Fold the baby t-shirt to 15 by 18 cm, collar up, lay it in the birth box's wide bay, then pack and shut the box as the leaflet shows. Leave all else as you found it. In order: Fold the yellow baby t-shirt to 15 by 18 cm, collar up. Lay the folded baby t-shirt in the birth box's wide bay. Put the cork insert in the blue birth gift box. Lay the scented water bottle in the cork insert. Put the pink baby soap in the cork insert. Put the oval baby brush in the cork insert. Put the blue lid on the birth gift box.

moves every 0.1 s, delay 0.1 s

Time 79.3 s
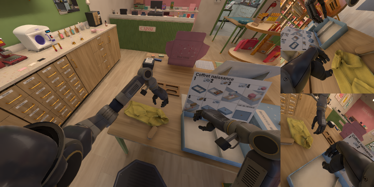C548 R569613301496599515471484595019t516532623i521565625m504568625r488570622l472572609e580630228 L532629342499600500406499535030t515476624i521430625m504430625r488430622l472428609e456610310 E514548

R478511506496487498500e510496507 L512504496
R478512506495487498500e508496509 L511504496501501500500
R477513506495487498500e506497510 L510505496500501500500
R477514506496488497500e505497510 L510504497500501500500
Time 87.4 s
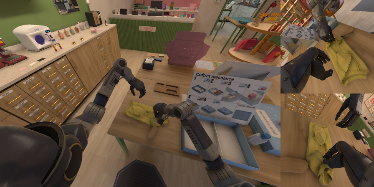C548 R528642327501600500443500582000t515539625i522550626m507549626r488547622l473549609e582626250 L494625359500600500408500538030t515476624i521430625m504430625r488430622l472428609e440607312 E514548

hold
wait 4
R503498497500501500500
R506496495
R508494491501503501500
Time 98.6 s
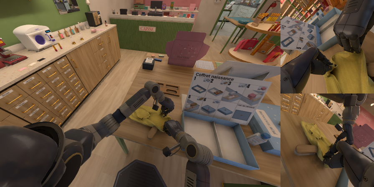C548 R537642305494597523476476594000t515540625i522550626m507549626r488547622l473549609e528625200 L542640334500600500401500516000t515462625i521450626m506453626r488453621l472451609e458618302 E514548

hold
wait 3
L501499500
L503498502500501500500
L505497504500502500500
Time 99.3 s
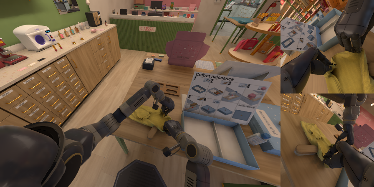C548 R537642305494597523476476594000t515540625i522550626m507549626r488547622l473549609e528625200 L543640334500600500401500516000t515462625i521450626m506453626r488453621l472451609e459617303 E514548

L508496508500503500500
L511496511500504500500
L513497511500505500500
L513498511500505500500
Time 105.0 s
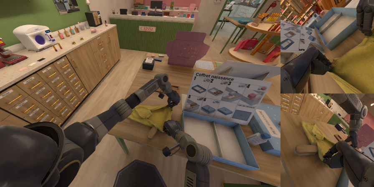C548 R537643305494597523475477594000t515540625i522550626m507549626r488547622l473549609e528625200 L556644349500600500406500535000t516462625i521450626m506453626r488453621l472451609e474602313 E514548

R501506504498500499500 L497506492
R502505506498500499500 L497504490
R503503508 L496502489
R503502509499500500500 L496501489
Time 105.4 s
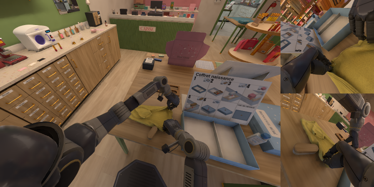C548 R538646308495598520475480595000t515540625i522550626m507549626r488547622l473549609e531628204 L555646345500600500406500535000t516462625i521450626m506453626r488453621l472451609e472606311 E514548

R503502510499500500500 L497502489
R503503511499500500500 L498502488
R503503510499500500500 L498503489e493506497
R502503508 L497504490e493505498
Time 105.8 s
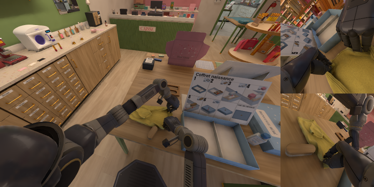C548 R540647312495598518475481595000t515540625i522551626m507549626r488547622l473549609e537631210 L554647341500600500406500535000t516462625i521450626m506453626r488453621l472451609e469609309 E514548

R501503507500500499500 L497504492
R500503505 L497503494
R500502502500500500500 L498501496
L499500497
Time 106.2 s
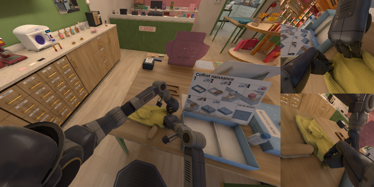C548 R540648315496598518475482595000t515540625i522551626m507549626r488547622l473549609e539632212 L553648338500600500406500535000t516462625i521450626m506453626r488453621l472451609e467611308 E514548

R500500500
L499500499
hold
hold
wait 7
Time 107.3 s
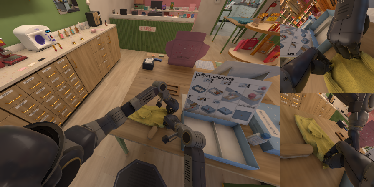C548 R540648315496598518475482595000t515540625i522551626m507549626r488547622l473549609e539632212 L553648338500600500406500535000t516462625i521450626m506453626r488453621l472451609e467611308 E514548

hold
hold
hold
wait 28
R501497500
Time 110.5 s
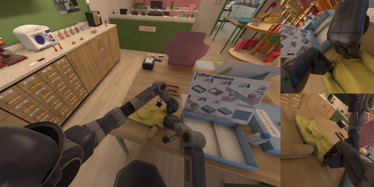C548 R540648315496598518475482595000t515540625i522551626m507549626r488547622l473549609e539632212 L553648338500600500406500535000t516462625i521450626m506453626r488453621l472451609e467611308 E514548

R502495500
R502495501501500501500
R503495502502500501500
R503498503503500501500
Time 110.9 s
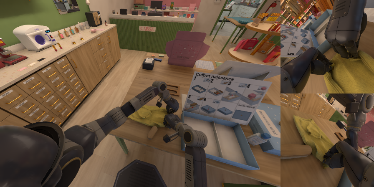C548 R541646316495598519475480595000t515540625i522551626m507549626r488547622l473549609e540633213 L553648338500600500406500535000t516462625i521450626m506453626r488453621l472451609e467611308 E514548

R502501503504500501500
R501504503504501501500
R501505503503500500500
R501505502503500500500
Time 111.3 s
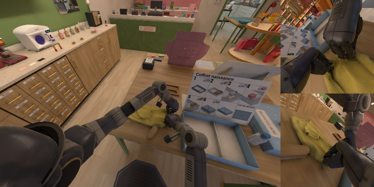C548 R542648318494597524476475594000t515540625i522551626m507549626r488547622l473549609e538632212 L553648338500600500406500535000t516462625i521450626m506453626r488453621l472451609e467611308 E514548

R501503501
R500502500
R500501500501500500500
hold
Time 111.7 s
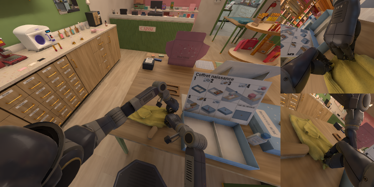C548 R543649319494596526476473593000t515540625i522551626m507549626r488547622l473549609e537632211 L553648338500600500406500535000t516462625i521450626m506453626r488453621l472451609e467611308 E514548

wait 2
Rt504529485i498483492m498492494r499503500l499503500
Rt501510495i499501499m498503498r500507500l499509501
Rt500491499i500511499m499512500r500516500l499515500
Rt501487500i501514500m499515499r500513500
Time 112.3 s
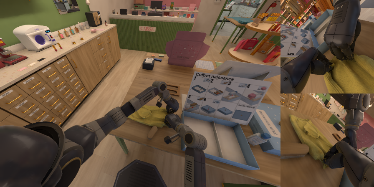C548 R543649319494596526476473593000t514541624i520554626m505552625r487552622l472555610e537632211 L553648338500600500406500535000t516462625i521450626m506453626r488453621l472451609e467611308 E514548

Rt501484501i501513499m499514499r500508499l499510499
Rt500492501i500507500m499507500r500505500l501506500
Ri500501500m500501501r500504500
Rt500501500
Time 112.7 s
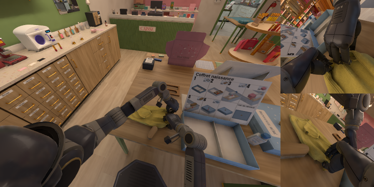C548 R543649319494596526476473593025t515527624i521567625m504567625r487564621l472567609e537632211 L553648338500600500406500535000t516462625i521450626m506453626r488453621l472451609e467611308 E514548

hold
Rt500501500
hold
R499499499
R499495498
R499490497
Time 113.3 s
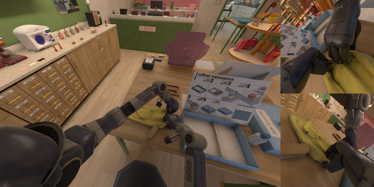C548 R542649318494596526476473593023t515528624i521566625m504565626r487566621l473568610e537632211 L553648338500600500406500535000t516462625i521450626m506453626r488453621l472451609e467611308 E514548

R499484494500499500500
R498479490499498500500
R499478485496495499500
R501480481494492498500
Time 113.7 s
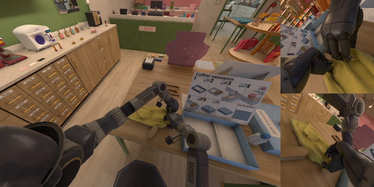C548 R542641315493597525473474593022t515528624i521566625m504565626r487566621l473568610e540633213 L553648338500600500406500535000t516462625i521450626m506453626r488453621l472451609e467611308 E514548

R504484481493490498500
R506487482493490498500
R506489483494490497500
R504490484495489498500
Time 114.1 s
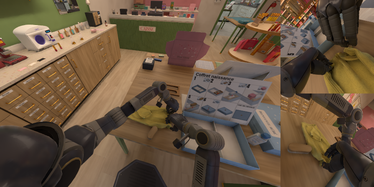C548 R544635307494599515460484590022t515528624i521566625m504565626r487566622l473568610e546635219 L552648338500600500406500535000t516462625i521450626m506453626r488453621l472451609e467611308 E514548

R504492485496490498500
R505495487497491498500
R504498491498493499500
R503499494498495499500
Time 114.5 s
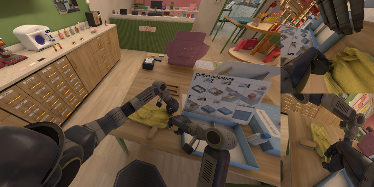C548 R546632301495599509447490584022t515528624i521566625m504565626r487566622l473568610e550635223 L552648338500600500406500535000t516462625i521450626m506453626r488453621l472451609e467611308 E514548

R501499496499497499500
hold
hold
R499500499
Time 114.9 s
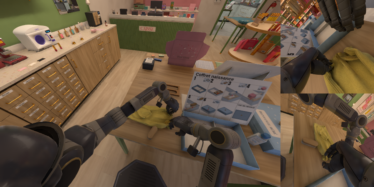C548 R547632300496600508443491582022t515528624i521566625m504565626r487566622l473568610e551635223 L552648338500600500406500535000t516462625i521450626m506453626r488453621l472451609e467611308 E514548

hold
hold
R499501499
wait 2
R499499500
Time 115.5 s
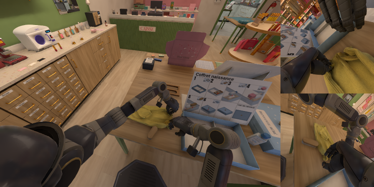C548 R547632300496600507443491582022t515528624i521566625m504565626r487566622l473568610e550635223 L553648338500600500406500535000t516462625i521450626m506453626r488453621l472451609e467611308 E514548

hold
L500498499
L500495499
L500492497
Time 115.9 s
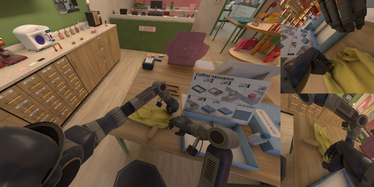C548 R546632300496600508443491582022t515528624i521566625m504565626r487566622l473568610e551635223 L553648338500600500406500535000t516462625i521450626m506453626r488453621l472451609e467611308 E514548

L499491495
L499492494
L498496491
L497500489
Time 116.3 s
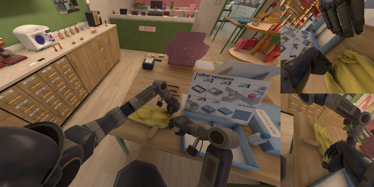C548 R546632300496600508443491582022t515528624i521566625m504565626r487566622l473568610e551635223 L552645335500600500406500535000t516462625i521450626m506453626r488453621l472451609e467611307 E514548

L496503489
L496504490
L497506492
L498507495
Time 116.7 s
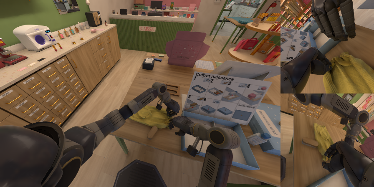C548 R546632300496600508443491582022t515528624i521566625m504565626r487566622l473568610e551635223 L551647331500600500406500535000t516462625i521450626m506453626r488453621l472451609e465614305 E514548

L499506496
L500504497
hold
hold
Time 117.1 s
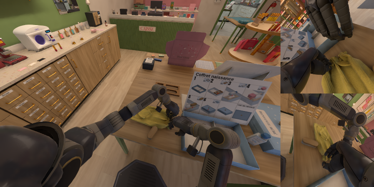C548 R546632300496600508443491582022t515528624i521566625m504565626r487566622l473568610e551635223 L551649330500600500406500535000t516462625i521450626m506453626r488453621l472451609e464615304 E514548

hold
L500499501
L501498503500499500500
L502497506
L502496508
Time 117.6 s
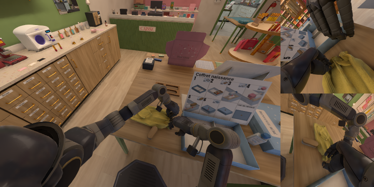C548 R546632300496600508443491582022t515528624i521566625m504565626r487566622l473568610e551635223 L552648332500600500406500535000t516462625i521450626m506453626r488453621l472451609e465614305 E514548

L503498509
L503499508
L502500507
L502501507
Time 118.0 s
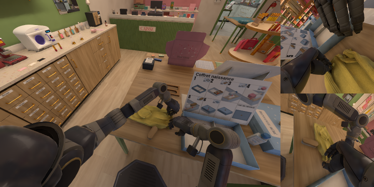C548 R546632300496600508443491582022t515528624i521566625m504565626r487566622l473568610e551635223 L553648336500600500406500535000t516462625i521450626m506453626r488453621l472451609e467612307 E514548

L502501505
L501501503
hold
hold
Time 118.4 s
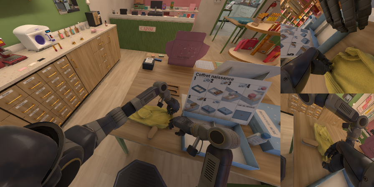C548 R546632300496600508443491582022t515528624i521566625m504565626r487566622l473568610e551635223 L554649338500600500406500535000t516462625i521450626m506453626r488453621l472451609e468611307 E514548

hold
L500499499500500501500t504463481i498519491m499509495r500499501l500499500
Lt502479490i499504498m499499497r499492501l499493501
Lt500501498i500491500m499490499r500487501l499486501
Lt500512499i500486500m500484500r500485500l500485500
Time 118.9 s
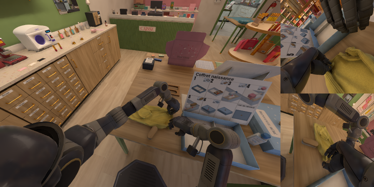C548 R546632300496600508443491582022t515528624i521566625m504565626r487566622l473568610e551635223 L554649338499600500406499535000t516460624i521446626m504449624r487446622l471444610e469610308 E514548

Lt499515501i500484500m500485501r501491499
Lt499512501i500490499m500488501r500492499l501494499
Lt500504500i500498499m500495500r500495500l501496499
L499500499
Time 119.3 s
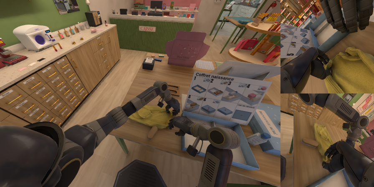C548 R546632300496600508443491582022t515528624i521566625m504565626r487566622l473568610e551635223 L554649338499600500406499535025t515473624i521432625m504433625r488434621l473433609e469610308 E514548

Lt500499500l500498500
hold
Li500499500m500499500r500502500l500501500
Lt500495499i500502500m500501500r500505500l500505500
L499497499t501491498i500504499m500502500
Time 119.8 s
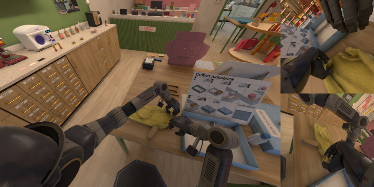C548 R546632300496600508443491582022t515528624i521566625m504565626r487566622l473568610e551635223 L554649338499600500406499535023t515472624i521433625m504433625r488435622l473433609e469610308 E514548

L499492499t501491498
L499485499t500495499l500502500
L498479500t499500500r500501500
L498477503500501500500t499503501i500499501
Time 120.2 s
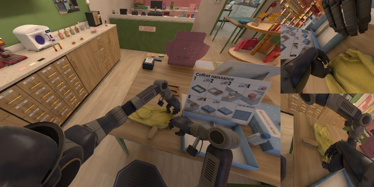C548 R546632300496600508443491582022t515528624i521566625m504565626r487566622l473568610e551635223 L554643338499600500406499535013t515464623i521437624m504435625r488438622l472437609e469609309 E514548

L498479507t500504501r500501500l500501500
L498483509t500508502i500497501m500498501r500494500l500494500
L498488508r500494500
L499492505
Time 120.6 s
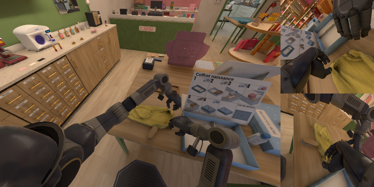C548 R546632300496600508443491582022t515528624i521566625m504565626r487566622l473568610e551635223 L553636342499600500407499535022t515471624i521435625m504434625r488435622l472433609e470605312 E514548

L499496501
hold
hold
hold
R500499501t500498500i500502500m500502500r500502500l500502500 L493499500501497499500t500501500i500499500m500499500r500499500l500499500
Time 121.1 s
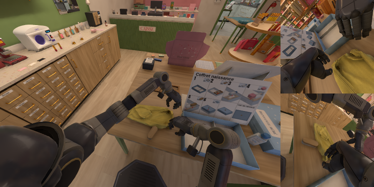C548 R546632300496600508443491582022t515528624i521566625m504565626r487566622l473568610e551635223 L553635342499600500407499536024t515473625i521434625m504434626r488433622l472431609e470604312 E514548

R501498503499500500500 L485497502501494499500
R502497507499501500500 L477496503500491500500i500499500
R503496511 L472496504500488500500
R504497513499502500500 L472497504500487499500e476513492
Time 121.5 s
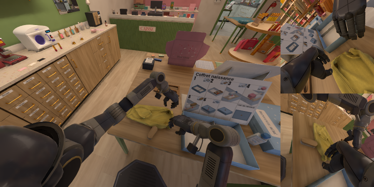C548 R547631303495600507444492583026t515526624i521567625m504567626r487568622l473570610e555635227 L546634343500600501403500525025t515473625i521433625m504433626r488432622l472430609e462610310 E514548

R504498513 L475498503500487499500e479512492
R504500514499502500500 L478499501499487500500
R504500516499503500500 L481500500499487501500
R504500518499503500500 L482501500499487501500
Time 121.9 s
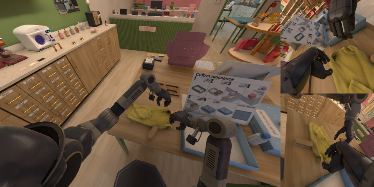C548 R549631309496600505447494584026t515526624i521568625m504567626r487568622l473570610e562635233 L535633345501600500400501505026t515474625i521433625m504433626r488432622l472430609e455615305 E514548

R504500519499503501500 L483502500498487500500
R504500521499504501500e518495515 L485502499497487500500
R505500522498505501500 L487502499496487500500
R505501522498505502500 L488502499497487499500
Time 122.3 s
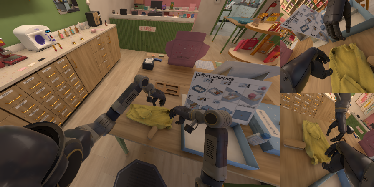C548 R551631318495600502451495587026t515526624i521568625m504567626r487568622l473570610e570632240 L528634345501600497401500485026t515474625i521433625m504433626r488432622l472430609e451620300 E514548

R504501521499505502500 L490502498497487499500
R504501521499505502500 L493501497497487499500
R504502522498506502500 L496501498497487499500
R502504522498507502500 L497502498497487499500
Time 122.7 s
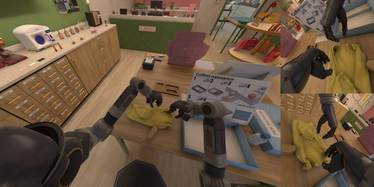C548 R553632328492600500459497591026t515526624i521568625m504567626r487568622l473570610e574630247 L525635344504600492406501465026t515474625i521433625m504433626r488432622l472430609e449623295 E514548

R499505521498508502500 L498503497498488499500
R498505520498508502500 L498503497499489499500
R498506517498507502500 L498502497498490499500
R498505513499506502500 L498501498499492500500
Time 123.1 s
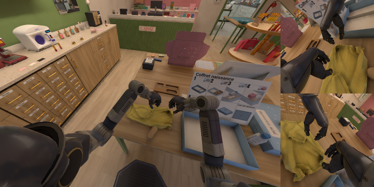C548 R553635337488599497469500595026t515526624i521568625m504567626r487568622l473570610e575628253 L524636343507599490414501449026t515474625i521433625m504433626r488432622l472430609e449626291 E514548

R498503509499505501500 L499501499499495500500
hold
R500500500 L499499500500499500500
hold
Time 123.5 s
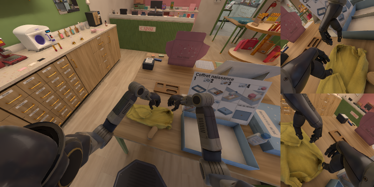C548 R553636341487599496475501597026t515526624i521568625m504567626r487568622l473570610e575627254 L524637343508599489418500443026t515474625i521433625m504433626r488432622l472430609e449626290 E514548

hold
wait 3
R500498499
hold
hold
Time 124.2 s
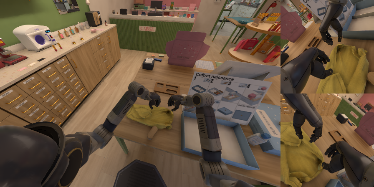C548 R553636341487599496475501597026t515526624i521568625m504567626r487568622l473570610e575627254 L524637343508599489418500443026t515474625i521433625m504433626r488432622l472430609e449626290 E514548

hold
R499502500500502501500 L502502499
R498505501500503501500 L505506499500499499500
R496510502500504500500 L507510500499498499500
R495513502501505500500 L507514500499498500500
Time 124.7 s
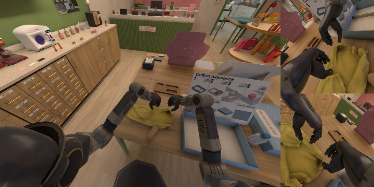C548 R552637341485599496478500597026t515526624i521568625m504567626r487568622l473570610e574628253 L525639343509599489418501442026t515474625i521433625m504433626r488432622l472430609e450627289 E514548

R496515502501505501500 L505516499499499500500
R498515501 L503516499
R500514500500501500500 L501514499500499499500
R501512499 L500513499
